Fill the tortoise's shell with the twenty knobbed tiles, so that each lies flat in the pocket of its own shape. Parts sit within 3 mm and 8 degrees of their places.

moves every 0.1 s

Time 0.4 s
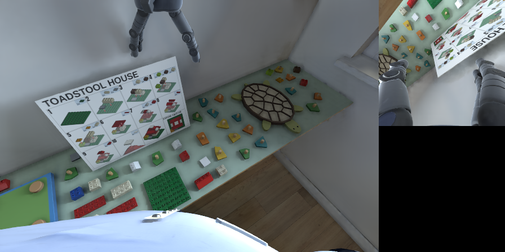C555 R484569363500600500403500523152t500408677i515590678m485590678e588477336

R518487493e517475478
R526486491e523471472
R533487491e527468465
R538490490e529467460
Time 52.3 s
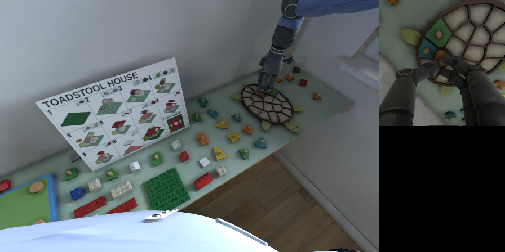C555 R588641404500600500498500400002t500485676i515512678m485506676e644508322

R499503499501499500500
R499501499t500502500
R499499499500500500500t500503499
hold
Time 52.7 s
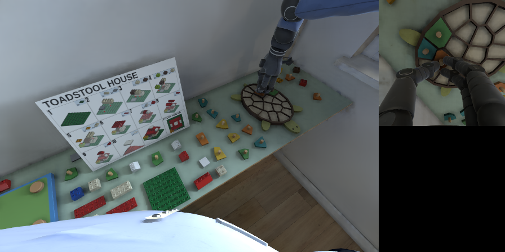C555 R588642404500600500498500400003t500484677i515512678m485507677e644509322

hold
hold
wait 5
R499499499500502500500
R499499498500505500500
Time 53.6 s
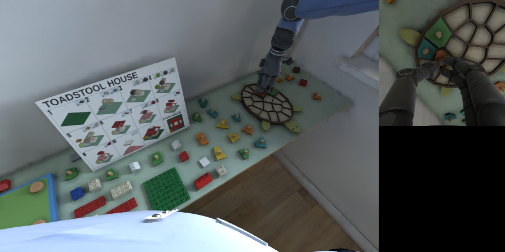C555 R588642404500600500497500400003t500484676i515512678m485507677e644509322

R500499498500506500500
R500499498500506500500
R499500498500504500500
R499500498500502500500
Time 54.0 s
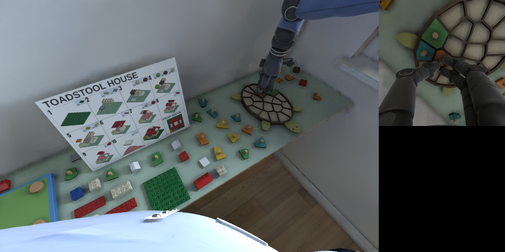C555 R588642403500600500489500401003t500484676i515512678m485507677e645510322

R499500499
R499500500
R499500500
R499500499
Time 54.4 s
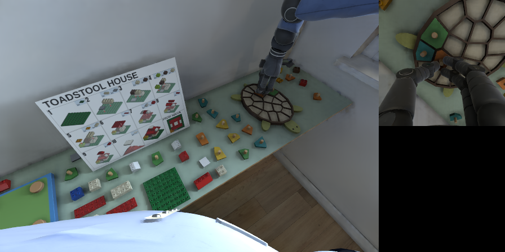C555 R588643403500600500489500401003t500484676i515512678m485507677e645510322

R499501499
hold
R499500499
R499500499e498500502
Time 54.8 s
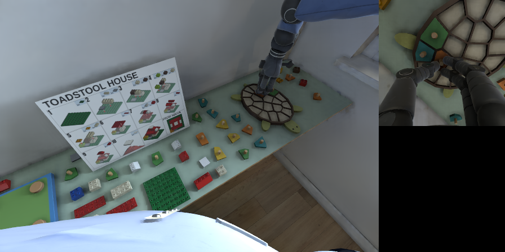C555 R588644403500600500489500401003t500484676i515512678m485507677e645511322

R499500499
R499500500
R499501499
hold
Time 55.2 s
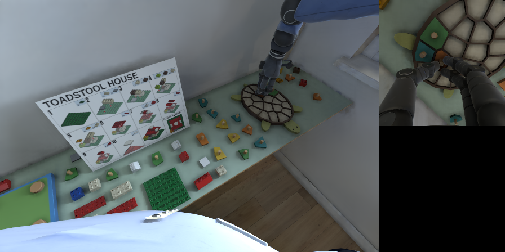C555 R589645403500600500489500401002t500484676i515512678m485507677e645510323

R499501499t500503499i500495498m500499500
R499499499t500504498m500498500
hold
hold
Rt500504499
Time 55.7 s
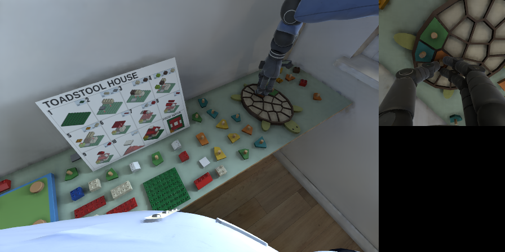C555 R589645403500600500489500401001t500485676i515511678m485506676e645510323

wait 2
Rt500502499i500497499
Rt500500499i500499500
Rt500499500i500501500m500502500
Rt500497500i500503500m500503500
Rt500496500i500504500m500505500
Rt500494500i500507500m500510501
Rt500494500m500510501
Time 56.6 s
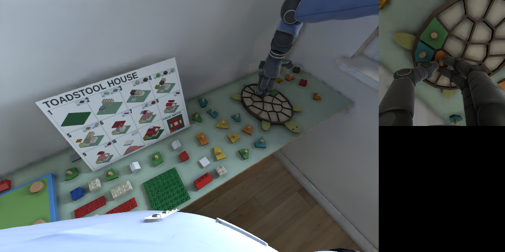C555 R589645403500600500489500401010t500480676i515515678m485511677e645510323

Rt500494500i500505500m500508501
Rt500499501
Rt500503501m500502501
hold
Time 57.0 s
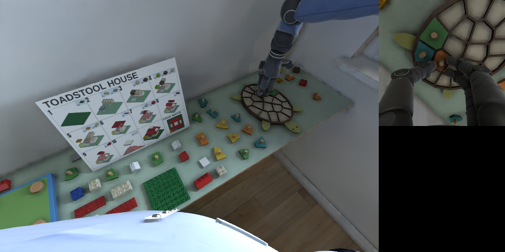C555 R589645403500600500489500401020t500477677i515520678m485518678e645510322

hold
Rm500501500
R499496500i500501501
R499491500
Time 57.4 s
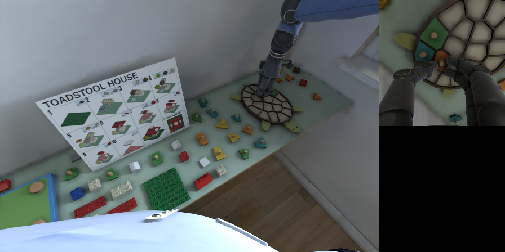C555 R589644403500600500489500401018t500479677i515521678m485520678e645510322

R498486499i500499500
R498481498i500499500
R492477496500498500500
R482476492500497500500
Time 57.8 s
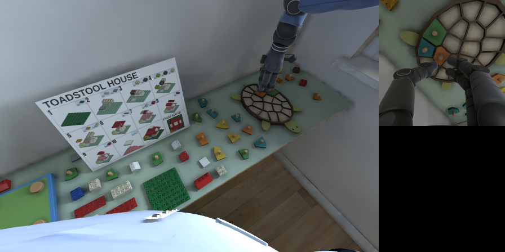C555 R586636402499600500490500400018t500479677i515520678m485520678e645506321

R472481487500496499500
R464489484500494499500e487491507
R459497482500493500500
R457500481499493500500
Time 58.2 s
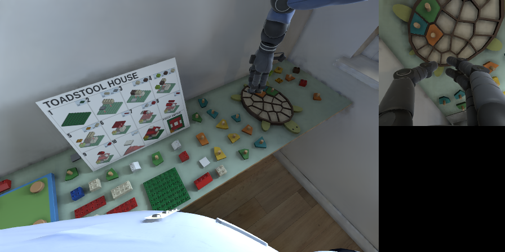C555 R571633396500600500499500400018t500479677i515520678m485520678e641502323

R459500481499493500500
R459500481500493500500e484498511
R459500481500493501500
R458499481500493501500
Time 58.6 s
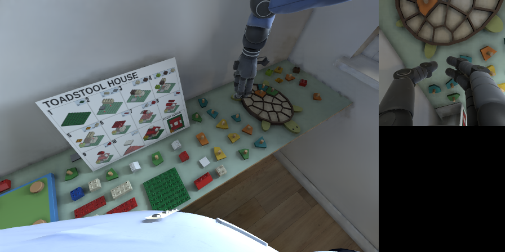C555 R554633388500600500509500400018t500479677i515520678m485520678e633501328

R459500481499493500500
R459500481499492500500e478498514
R460500482500492500500
R460499481500492500500
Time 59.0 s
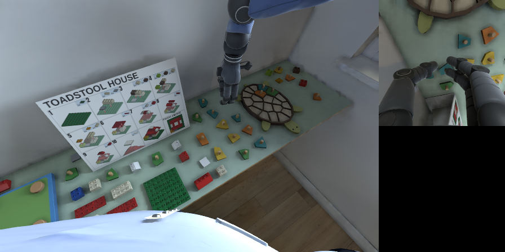C555 R537634380501600500521500402018t500479677i515520678m485520678e624500333

R459499481500493501500
R460498482500493501500e476500512
R460499482499493500500
R458499482499493500500
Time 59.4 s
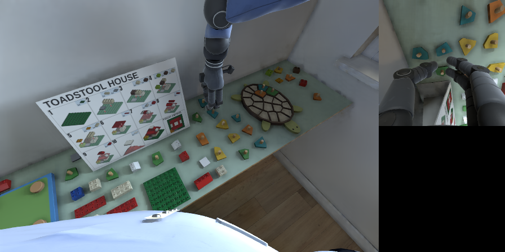C555 R520633373501600500531499405018t500479677i515520678m485520678e612499339

R462503483500494501500
R470508486500496501500
R479511489500497500500e483507509
R487512494500498500500
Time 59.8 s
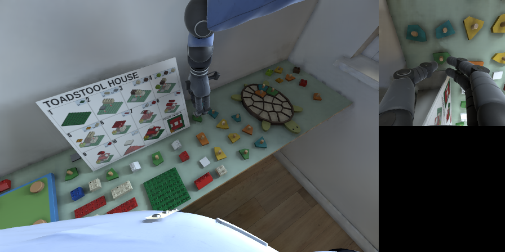C555 R509637368500600500537500407018t500479677i515520678m485520678e602500344

R493510497
R497508499
R498506499
R499504499
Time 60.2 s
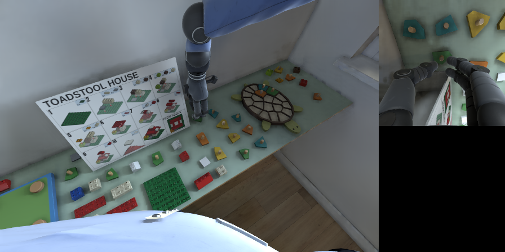C555 R508641367500600500537500407018t500479677i515520678m485520678e600503346

R499502499500499500500
hold
hold
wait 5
R499503500
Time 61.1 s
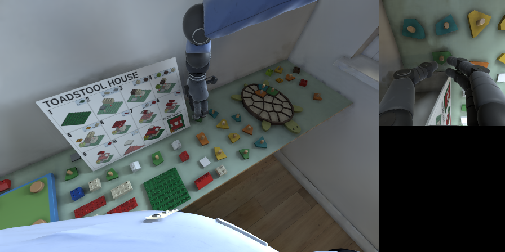C555 R508641367500600500538500407018t500479677i515520678m485520678e600504346

R499506501
R499508501
R499509500
R499508499
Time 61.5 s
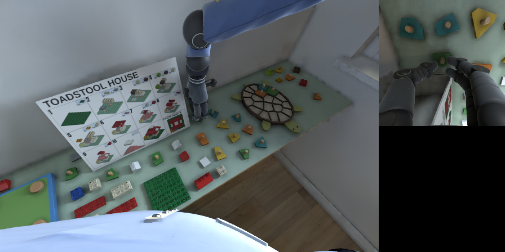C555 R508645368500600499538499407018t500479677i515520678m485520678e600506347

R499507499
R499505499
R499503499
hold
